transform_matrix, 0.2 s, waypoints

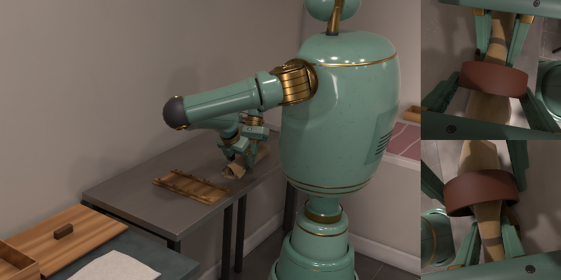R 312 -3 890, -16 47 -87, 98 -1 -18, 27. L 314 47 903, -1 -50 -87, -100 1 0, 84. Base. Camera -624 1520 1728, 54 -74 -40, -80 -60 3
right matrix: 0.093 0.983 -0.156 0.312 0.882 -0.009 0.471 -0.003 0.462 -0.181 -0.868 0.890; gripper: 0.027
left matrix: -0.005 -1.000 -0.007 0.314 -0.865 0.008 -0.501 0.047 0.501 0.004 -0.865 0.903; gripper: 0.084
base: 0.000 0.000 0.000

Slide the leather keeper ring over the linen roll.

right matrix: 0.093 0.983 -0.156 0.312 0.882 -0.009 0.470 -0.003 0.461 -0.181 -0.869 0.890; gripper: 0.021
left matrix: -0.005 -1.000 -0.008 0.314 -0.865 0.008 -0.502 0.047 0.502 0.004 -0.865 0.904; gripper: 0.078
